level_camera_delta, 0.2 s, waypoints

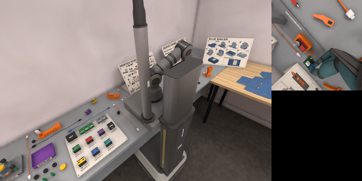R 265 711 1040, -62 9 78, 7 100 -6, 0, tips 14 31 104, 13 49 105, 6 38 53. Base. Camera 785, -7 62 78, 99 11 0

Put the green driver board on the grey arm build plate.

R499503499507497496499t499510497i502490496m500500500 B500500500
